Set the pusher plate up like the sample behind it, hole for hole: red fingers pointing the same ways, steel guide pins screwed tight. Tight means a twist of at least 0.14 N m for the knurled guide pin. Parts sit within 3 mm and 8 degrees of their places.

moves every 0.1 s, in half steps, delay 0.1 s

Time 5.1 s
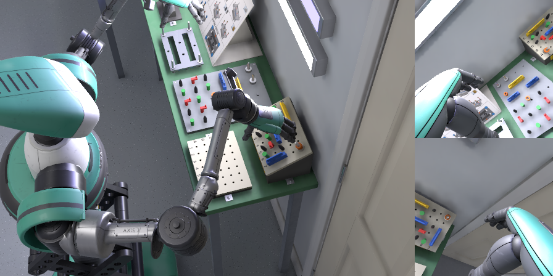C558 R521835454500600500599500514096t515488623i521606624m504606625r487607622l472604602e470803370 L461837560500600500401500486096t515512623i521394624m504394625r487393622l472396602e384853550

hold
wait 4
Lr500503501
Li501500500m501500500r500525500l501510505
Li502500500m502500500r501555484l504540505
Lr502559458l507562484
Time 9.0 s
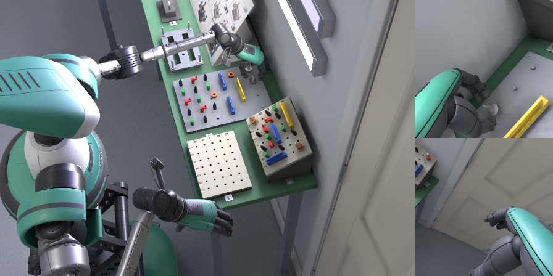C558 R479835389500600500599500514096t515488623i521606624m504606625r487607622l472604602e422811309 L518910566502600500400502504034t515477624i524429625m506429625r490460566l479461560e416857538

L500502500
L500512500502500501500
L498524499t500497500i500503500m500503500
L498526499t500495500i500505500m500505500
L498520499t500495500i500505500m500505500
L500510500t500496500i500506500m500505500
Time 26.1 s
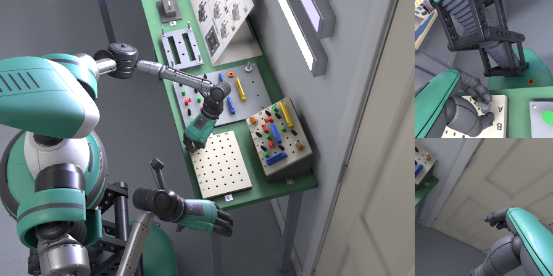C558 R479835389500600500599500514096t515488623i521606624m504606625r487607622l472604602e422811309 L469914498500600499573501568017t515471624i524439625m505439626r490457556l478458551e412857540

L500500503t500501500i499498500m500498500
Lt500502500i500498500m500498500
Lt500504500i500496500m500496500
Lt500506500i500492500m500490499r500501502l501501503
Li500494500m501491499r500501506
Lm501495499
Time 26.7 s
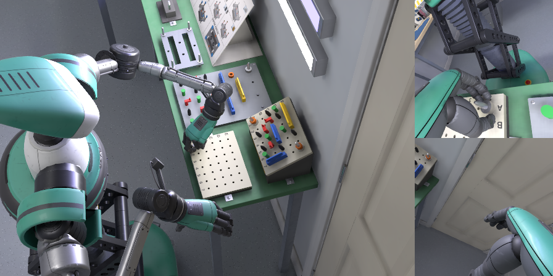C558 R479835389500600500599500514096t515488623i521606624m504606625r487607622l472604602e422811309 L469914498499600499575501566027t515475624i524433625m505433626r490459557l478459552e414857539

L500496500500468500500m501500500l501502503
L498492499500426500500r500500502l501502503
L497492500500398500500r500500502e421486548
L496494502500388500500r500500502l500500502
L499496502498386499500r500500502
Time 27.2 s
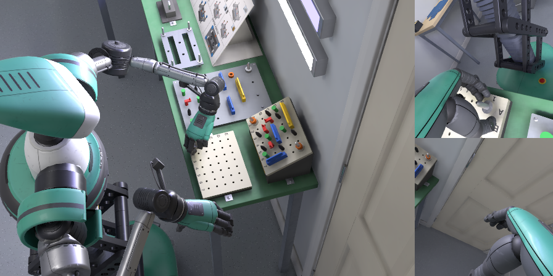C558 R479835389500600500599500514096t515488623i521606624m504606625r487607622l472604602e422811309 L469913498500600500542500591034t515478624i524429625m506428625r490460563l479462557e405856544

L499498502498388499500r500500502
L498500499498390499500l500499501
L498500499500394500500
L498500496498398499500e442470516
L499498494500402497500e437518490
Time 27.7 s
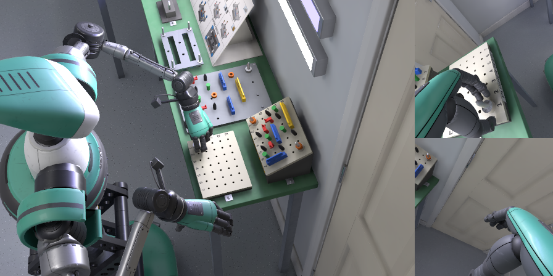C558 R479835389500600500599500514096t515488623i521606624m504606625r487607622l472604602e422811309 L469913498500600500449499586034t515478624i524429625m506428625r490460566l478461559e385846554

L499498494500402497500e432562463
L500498500501396498500
L502500501501388498500t500497500i500504500m500504500
L502500501501386498500i500505500m500505500
L503502500503386500500t500496501i500505500
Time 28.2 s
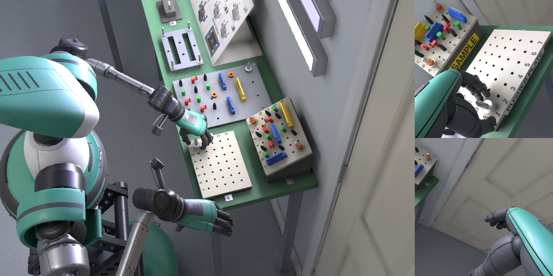C558 R479835389500600500599500514096t515488623i521606624m504606625r487607622l472604602e422811309 L469913498500600500401500515033t515477624i524430625m506429625r490460566l478461559e371860544

L501504498503386500500i500505500m500505500
L502504497503386500500t500497500i500505500m500505500
L501502498503386500500t500495500i500505500m500505500
L501498496502400501500t500495500i500505500m500505500
L500498497502442501500t501500500i499500500m500505500
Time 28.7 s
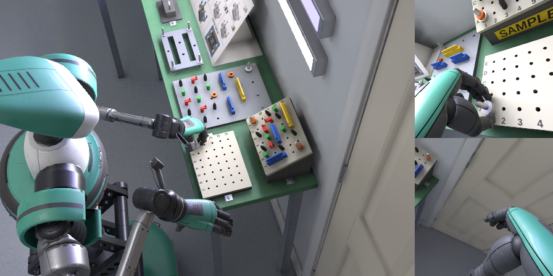C558 R479835389500600500599500514096t515488623i521606624m504606625r487607622l472604602e422811309 L469914498501600500434501425020t515473624i524438625m506437625r490460566l478461559e375884513

Lt501497499i499502499m500502499
L498500499502500501500t501491497i499505498m500505497r500500498l501500499
L498500499502518501500t501484495i499508497m499507496r500500497l501500497
L500500500502560501500e466478567
L499500502500600500500i499508498m499508497r500500497
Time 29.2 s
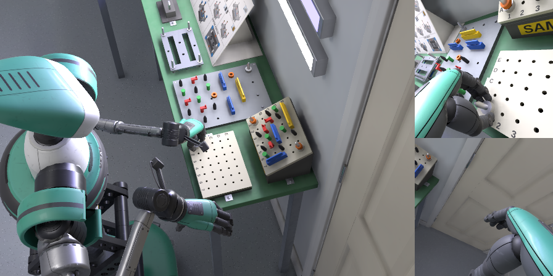C558 R479835389500600500599500514096t515488623i521606624m504606625r487607622l472604602e422811309 L469914497501600502451502413017t515471624i524439625m506438625r490460565l479461558e379887506

L498500503498620499500t501485496i499508498m500508497r500500497l501500498
L498500503498624499500t501484496l501499498e462406642
L497500500498626499500r500500497l500499498
L497500500499624502500t500484495i498509497l500500498
L497500500497616500500r500499497l500500498
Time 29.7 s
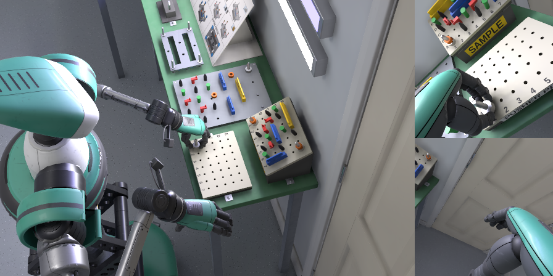C558 R478835389500600500599500514096t515488623i521606624m504606625r487607622l472604602e422811309 L469914497501600501400501493016t516470624i524439625m506439625r490460561l479460554e369868537

L499500502497606500500
L498500503497600500500e562416550
L499500504497596500500m500509496r500499498l500499499
L501500506497598500500
L500500503498610499500
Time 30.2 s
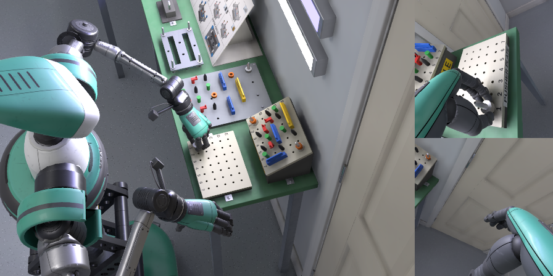C558 R479835389500600500599500514096t515488623i521606624m504606625r487607622l472604602e422811309 L469914498500600501435500576016t515469624i524439625m506438625r490459558l479460552e382846554

L500500503498620499500t500486496r499499499l500499499
L500500503499626502500
L502500501499626502500
L502500501499626502500
L502500501502612501500t500491497i499506498m500506497
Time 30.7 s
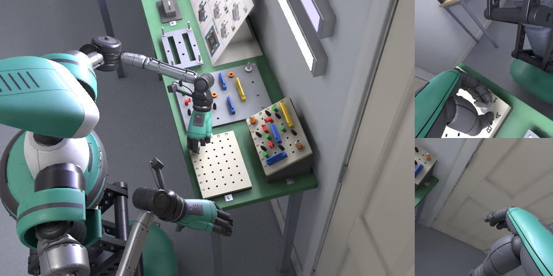C558 R479835389500600500599500514096t515488623i521606624m504606625r487607622l472604602e422811309 L469914498500600499531501595016t514469624i524439625m506438625r490458556l478458551e402856545

L502498501502570501500t500498500i500501500m500501500
L502498501502530501500t500501500i500499500m500499500
Lt500501500i500498500m500498500
Lt500502500i500498500m500498500
Lt500502500i500498500m500498500
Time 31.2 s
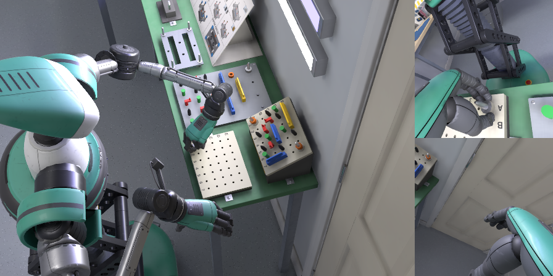C558 R479835389500600500599500514096t515488623i521606624m504606625r487607622l472604602e422811309 L469914498499600499575501566020t515471624i524437626m506436625r490458556l478458551e414858539

L500500500t500507500i500492500m500493500r500501502l500501501
Lt500505500m500492500r501503503l501503503
Li499495500m500495500r500502506l500501504
L500498500500490500500t500501500l500501503
L498494499500452500500r500500503l500499504e468494526
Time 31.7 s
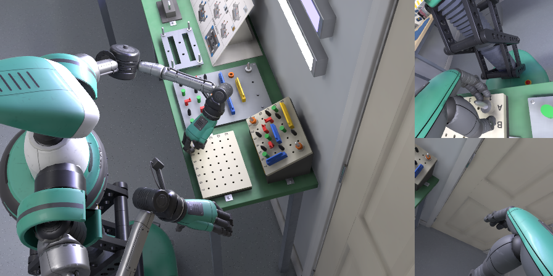C558 R479835389500600500599500514096t515488623i521606624m504606625r487607622l472604602e422811309 L469914498499600499575501566033t514477624i524429626m506428625r490460559l478460554e414858539

L497492500500412500500r500500502l501501504
L498494503500392500500r500500502l501501504
L498496503498388499500r500500502
L497498500498388499500r500500502
L498498499500388500500r500500502
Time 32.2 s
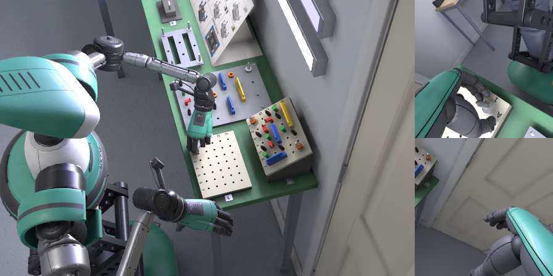C558 R479835389500600500599500514096t515488623i521606624m504606625r487607622l472604602e422811309 L469913498500600500515500599034t514477624i523429626m506428625r490460564l479461559e399855547

L500498500500390500500
L500500500498394499500
L498500496500400497500e441484508
L498498493500404497500e434540477
L498498496500400497500e432580451
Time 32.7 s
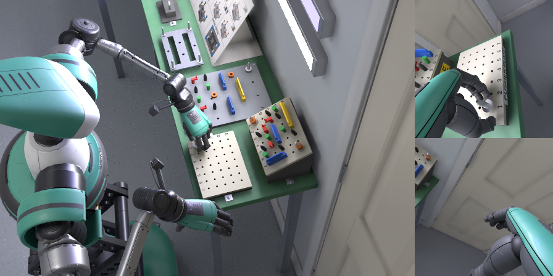C558 R479835389500600500599500514096t515488623i521606624m504606625r487607622l472604602e422811309 L469913498500600500430500571034t514477624i523429626m506428625r490460566l479461559e381845555

L502498501501392498500i500502500m500501500
L503500502501386498500t501496500i500506500m500505500
L503500502503386500500i500506500m500505500
L501504498503386500500t500496501i500506500m500505500
L501504498503386500500t500497501i500506500m500505500
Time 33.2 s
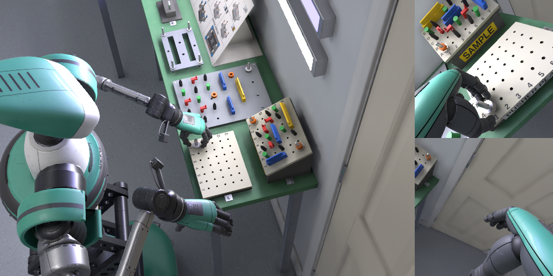C558 R479835389500600500599500514096t515488623i521606624m504606625r487607622l472604602e422811309 L469913498501600500401501487027t515475624i523434626m506432625r490460566l479461559e369869536

L502504497503386500500t500496500i500506500m500505500
L501502498502388501500t500494500i500501500m500505500e562556376
L501500496502416501500t500498499i500500499m500505499
L500498497t501496499i500504499m500501499
Lt502490497i499508498m500504498r500499499l500500499
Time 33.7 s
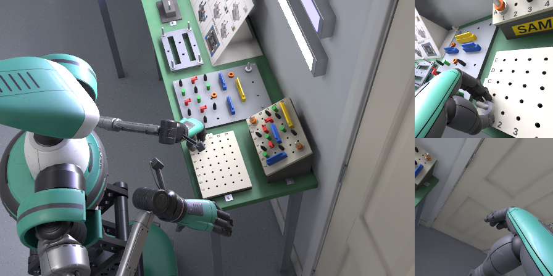C558 R479835389500600500599500514096t515488623i521606624m504606625r487607622l472604602e422811309 L469914497501600501451501413019t514472625i524437626m506438626r490460566l479461559e378887506

L500498500502502501500t503484495i499511497m500508496r500500497l501500497
L500498500502532501500t503482494i498511496m500509496
L499500502500578500500t502487497i498508498m500506498r500500497
L499500502500612500500r500500497l501500497e440442625
L497500500500624500500t502486496m499506498
